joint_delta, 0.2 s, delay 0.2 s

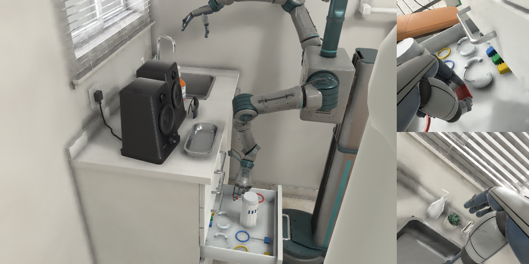R joints 155 33 42 87 98 59 -157, 632 -154 728, 20 8 -98, 98 4 20, 93, tips 15 -10 122, 21 103 119, 4 105 123, -13 105 119, -28 102 98. L joints 81 9 28 98 42 83 4, 365 192 83, 24 2 -97, 11 -99 0, 1, tips 15 -42 121, 15 -81 123, 6 -35 79, -8 -28 67, -16 -30 58. Torso joints 718. Camera 290 1390 1161, 17 -83 -53, -98 -21 0

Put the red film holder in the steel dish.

Rt500500500 L512502501515502506500499t502481491i502520499m501502493r500500496l500499499
